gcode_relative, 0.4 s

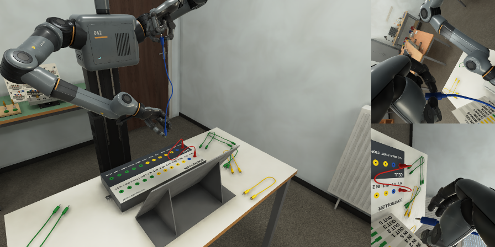R 500 31 277, 65 34 -68, -49 87 -3, 36, tips 16 21 124, 26 73 124, 6 73 124, -13 40 67. L 533 9 654, 33 -10 -94, 27 96 0, 0, tips 17 -33 107, 25 -56 109, 6 -44 68, -13 -41 60. Base. Camera 1216 -447 763, -68 57 -46, 63 77 2

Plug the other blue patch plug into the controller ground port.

T1 G91 G1 X-1.2 Y-2.7 Z-1.2 A0.0 B0.0 C0.0 S26.8
T1 M100 (thumb) 0.1 5.9 0.0
T1 M100 (index) 0.1 -4.1 0.0
T1 M100 (middle) 0.0 -5.1 0.0
T2 G91 G1 X0.0 Y0.0 Z0.0 A0.0 B0.0 C0.0 S0.0
